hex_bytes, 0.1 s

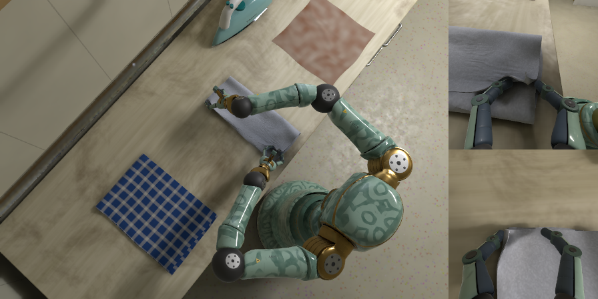R -44 1088 424, -55 70 45, 63 -1 78, 41, tips 0 -27 97, 0 25 97. L 171 1090 236, 48 56 67, 81 0 -58, 25, tips 0 19 96, 0 -17 97. Camera 1110, 0 98 22, 100 0 0

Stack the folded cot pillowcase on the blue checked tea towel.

800800800800800800738800800800800800800800800800800800800B028007F38028008117FF
